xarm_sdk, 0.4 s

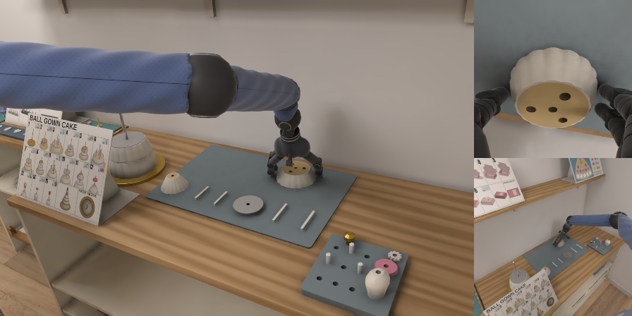R 965 -581 33, 37 10 -93, -25 97 0, 130, tips 0 -77 177, 15 76 178, -15 75 178. Base. Camera -150 -1113 788, 72 49 -49, 52 -85 -10
arm.set_servo_cartesian([964.7, -581.0, 32.6, 179.8, 22.2, -165.5])
arm.set_gripper_position(726)
arm.move_thumb(0.0, -77.1, 176.9)
arm.move_index(15.2, 75.7, 177.8)
arm.move_middle(-15.2, 75.2, 177.9)
base.move(0.0, 0.0, 0.0)

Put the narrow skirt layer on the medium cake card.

arm.set_servo_cartesian([962.9, -580.9, 29.7, 180.2, 22.3, -165.4])
arm.set_gripper_position(711)
arm.move_thumb(0.0, -74.2, 176.3)
arm.move_index(15.2, 73.4, 177.9)
arm.move_middle(-15.2, 72.9, 177.9)
